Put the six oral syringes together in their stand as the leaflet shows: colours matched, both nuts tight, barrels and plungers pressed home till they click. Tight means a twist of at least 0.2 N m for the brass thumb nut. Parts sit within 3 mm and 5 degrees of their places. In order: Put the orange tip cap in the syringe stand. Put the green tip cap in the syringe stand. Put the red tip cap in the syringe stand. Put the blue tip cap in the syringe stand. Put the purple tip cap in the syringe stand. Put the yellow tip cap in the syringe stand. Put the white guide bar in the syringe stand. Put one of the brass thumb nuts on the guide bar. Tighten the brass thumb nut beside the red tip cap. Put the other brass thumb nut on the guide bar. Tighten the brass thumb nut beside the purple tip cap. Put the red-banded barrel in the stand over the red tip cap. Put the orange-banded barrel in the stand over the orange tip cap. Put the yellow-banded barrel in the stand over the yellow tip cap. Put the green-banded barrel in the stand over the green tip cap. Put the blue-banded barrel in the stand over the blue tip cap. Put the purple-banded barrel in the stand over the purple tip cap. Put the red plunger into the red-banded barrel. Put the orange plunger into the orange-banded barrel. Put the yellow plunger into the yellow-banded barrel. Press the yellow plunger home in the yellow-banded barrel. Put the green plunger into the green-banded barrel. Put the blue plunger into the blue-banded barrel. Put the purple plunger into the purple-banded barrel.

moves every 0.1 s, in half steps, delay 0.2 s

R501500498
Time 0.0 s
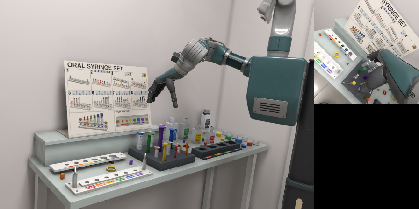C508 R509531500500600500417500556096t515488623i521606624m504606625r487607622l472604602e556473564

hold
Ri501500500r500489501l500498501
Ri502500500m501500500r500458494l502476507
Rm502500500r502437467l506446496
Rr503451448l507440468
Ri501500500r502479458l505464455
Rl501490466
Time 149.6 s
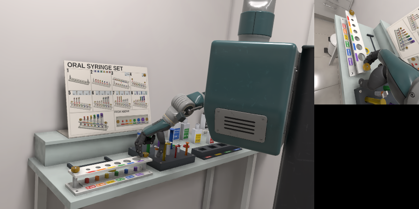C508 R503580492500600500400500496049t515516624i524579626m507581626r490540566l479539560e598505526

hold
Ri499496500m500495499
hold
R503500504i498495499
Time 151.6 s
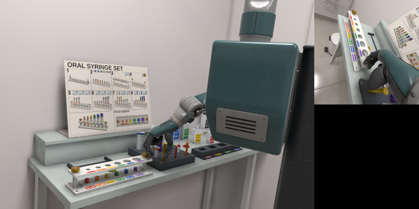C508 R508580487499600500400499497042t515517624i524579626m506567622r490540566l479539560e602505525

R472504519m501517504
R480504528m500512501
R491500529m499504500
R497498526m499498499
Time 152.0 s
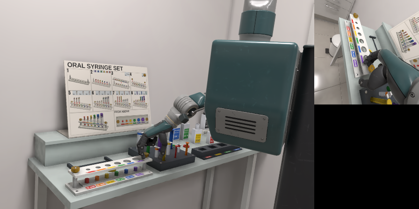C508 R503581489500600500400500496050t515517624i524577626m508585627r490540566l479539560e597505526

R500498525m499493499
R503500527i499498499m499493499
R511500529i498496499m499495499
R520500522i498494499
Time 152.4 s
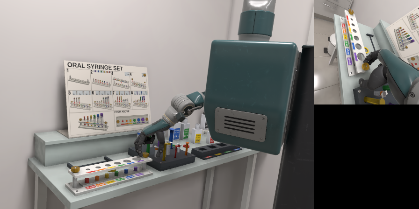C508 R502581495500600500400500496050t515516624i525582626m507580626r490540566l479539560e599504526

R527500508i498492499
R529500493i499492499
R525500479
R517500473
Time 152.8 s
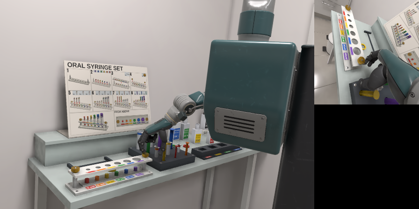C508 R507581498500600500400500496046t515516624i522576625m506578625r490540566l479539560e605503524

R509500466
R503502465i502502501
R500502463i502504501
R495502463i502506502m501502501
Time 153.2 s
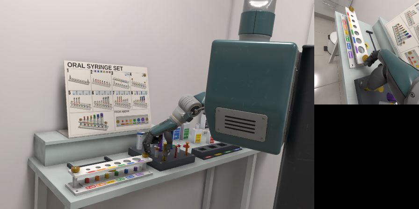C508 R510580494500600500400500497043t515516624i522571624m506577625r490540566l479539560e606503523

R487502461i502505501
R479504463i500502500m502509503
R471506477m502514504
R467506493m503517504
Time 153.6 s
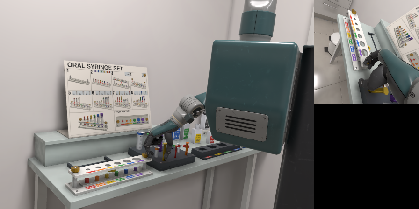C508 R509580488499600500400499497041t515517624i525577626m505567622r490540566l479539560e602504525

R465506506m502518504
R465504515t500502500i500499500m500502501
R468500526t500508499i500497499m498490498r500500499l500500499
R475498529t501516497i499493499m498486497r500500497l500500497e482488504
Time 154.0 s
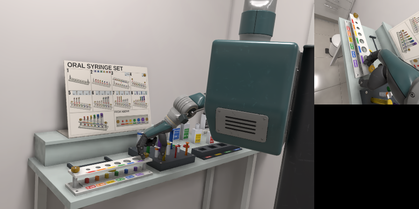C508 R502581487500600500400500496049t515517624i524577625m508583626r490540566l479539560e595506527

R487498516t502522495i499490498m499486496l501500497e492490502
Rt500494501i500501501m500503501r500500502l500500501
Rt499490502r500500502l500500502
Rt498487502r500500502
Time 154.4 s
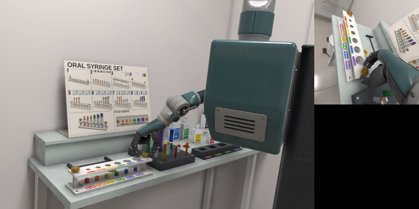C508 R498581492500600500400500496026t516528623i523569624m506567623r490540564l479539558e593504527

R499500497t499495500
Rt500503500i500498500m500497500
Rt501508499m500498499
Rt500502500m500498500
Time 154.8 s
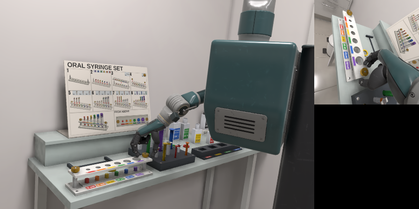C508 R498581492500600500400500496041t515518624i523574625m506574625r490540566l479539559e593504527

Rt500505499i500497499m500497499
Rt500511498i500494499m500494499r500500498l500501498
Rt500503500i500496500m500497500r500500501l500500501
Rt500496501i500497501m500497501r500500501l500500501
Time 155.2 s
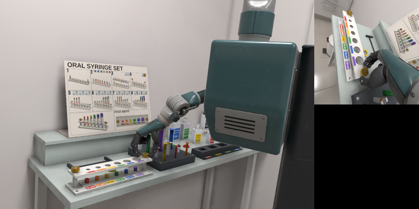C508 R498581492500600500400500496029t515526623i523569625m506570624r490540565l479539559e593504527

Ri500497501m500497501
Ri500495500m500496500
Ri500494500m500495500
Ri500494500m500495500
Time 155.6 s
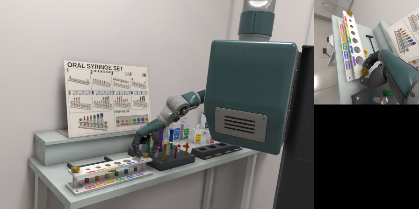C508 R498581492500600500400500496027t515522624i523564626m506565625r490540566l478539560e593504527

Ri500494500m500495500
Ri500499499m500495500
Rt500505499i500496498m500499499
Rt501513497i499492497m500495497r500501498l501500498
Rt502521495i498488497m499492496r500500497l501500497
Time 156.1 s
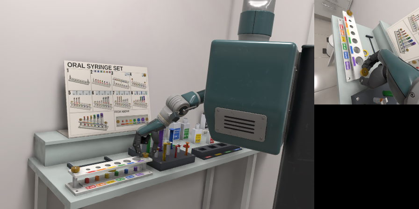C508 R498581492500600500400500496023t515523624i524561625m506560626r490540566l478539560e593504527

R502500496500504500500t502523493i497486495m499489495r500500497
R502500496501532498500t502521494r500500497l501500497
R502500496501566498500t502522493i497485494m500489495r500500497
R501500498500590500500r500500497l500500498
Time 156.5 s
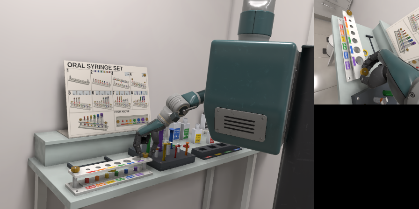C508 R498581492500600500400500500017t515527624i524560626m506559625r490540563l479539557e592505527

R501500498500602500500i497485495r500500497l500500498
R501500498500606500500
R501502498500608500500r500501497l500501498
R502502496500610500500
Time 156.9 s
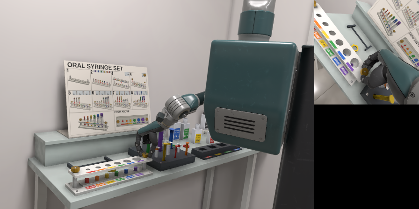C508 R498581492500600500427500568017t514527624i524559626m506559625r491540559l479539554e578513528

R502502496499610497500e389528482
R500502496499608497500t505522493m499490496r499501499l500501499e386490483
R500502496501608498500e393466483
R501502494501608498500e409456482
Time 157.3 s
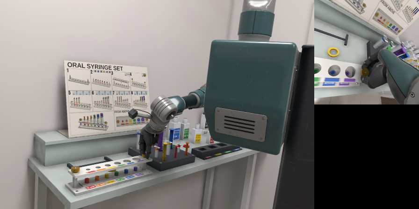C508 R498581493500600499487501599017t513527624i524559626m506559625r491541557l479540552e556518525

R501502494499610497500r500501499l500501499e426446485
R500502496498610499500e441438486
R498502495498610499500e455438487
R498502495497610501500e474442493
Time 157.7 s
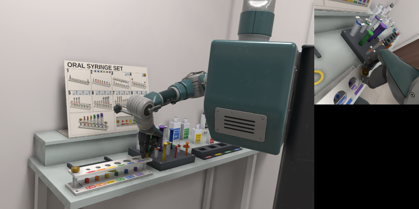C508 R498581493500600501561499579017t513527624i524559626m505559625r490542556l478542551e540507522

R497502496497610501500
R497500496499586502500
R496500498499544502500
hold
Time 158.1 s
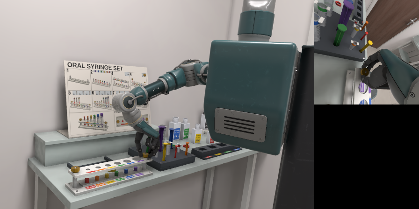C508 R499581492500600501600499509017t513527624i524559626m505559625r490542556l478542551e539502521

hold
R499500497500500500500
Rt506522493i497485494r500501500
R499500497
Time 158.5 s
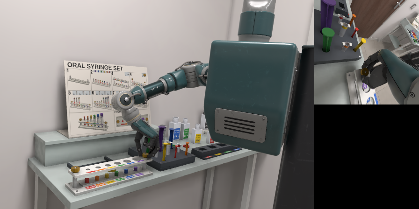C508 R499581492501600501600499504017t514527624i524559626m505559625r490542556l478542551e539502522

hold
R501498498500500500500
hold
hold
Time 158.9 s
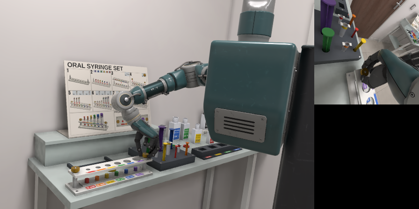C508 R499580492501600501600499504017t514527624i524559626m505559625r490543556l478542551e539502522

hold
Rt505521494m500491496
Rt502510498i499493498m500496499
Rt500500499i500501500m500500501
R499500497t500499500m500501500
Rt500499500i500502500m500502499
Rt501499500i500502500m500502499
Rt501497500i500503500m500503500
Rt501493500i499512499m500511500r500500503l500499501
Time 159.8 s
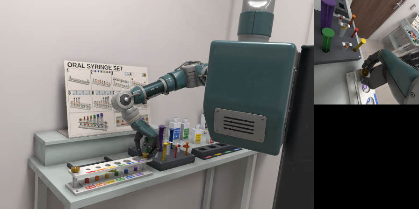C508 R499581492501600501600499504023t514524624i524562626m505562625r490543556l478542551e539502522

Rt500492500i500513499m501513500r500499504l501498505
Rt500496500m501509500r500498507l500498504
Rt500500501r500499504l501498504
Rr500500503l500499504
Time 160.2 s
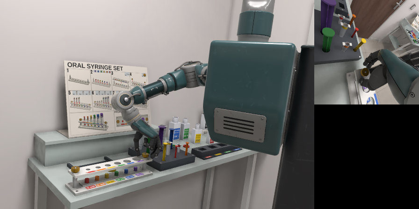C508 R499581492501600501600499504042t515517624i524574625m506574625r490542561l478540555e539502522

Rr500500502
R499500497499476502500t500501500l500500503
R496502498499436502500i500499500r500500502
R496502498502410501500r500499501
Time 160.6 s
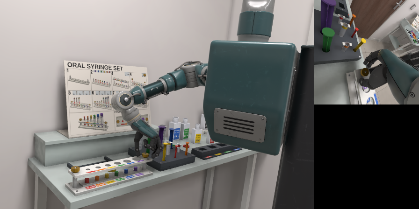C508 R499581492501600500599499510042t515519625i524575625m506575625r490541564l478539559e539502521

R499500497503402499500r500499501
R500500496503400499500e494478499
R499500497502400501500
R499498497500402500500
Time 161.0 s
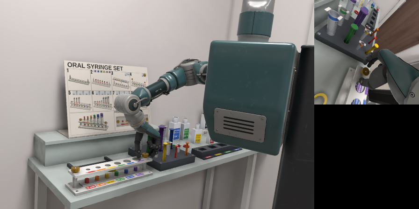C508 R498581492500600500563500577040t515519625i524574625m506575625r490540566l478539560e536498520

R502498496500402500500e525470509
R502498496502402501500
R503500495503400499500e555484521
R502500496500400500500e588508530
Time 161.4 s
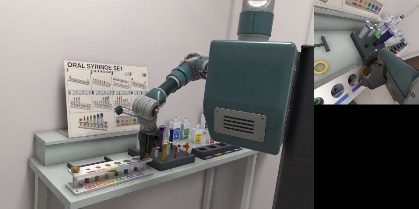C508 R498581492500600500496500600040t516519625i524574625m506575625r490540566l478539560e541492522

R502500496500402500500e614528533
R503500499502428501500t499499499e598528524
R501500498502466501500
R497500496501492503500
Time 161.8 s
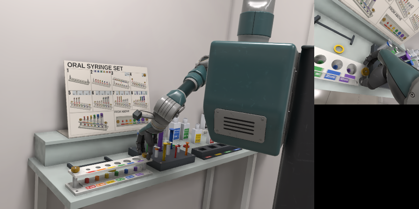C508 R498581492501600500443500582041t515519624i524574625m506574625r490540566l478539560e560495528

hold
R501500498
hold
hold
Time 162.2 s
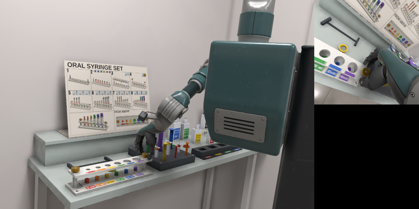C508 R498581492500600501440499580041t515518624i524574625m506574625r490540566l478539560e561496528

R503498499t500502500i500497500m500497500
R502496501i500499500m500499500
R502498501t501510499i499496500m500495499r500500498l501501498
Rt502519497i499492499m500492498r500500497l501500497
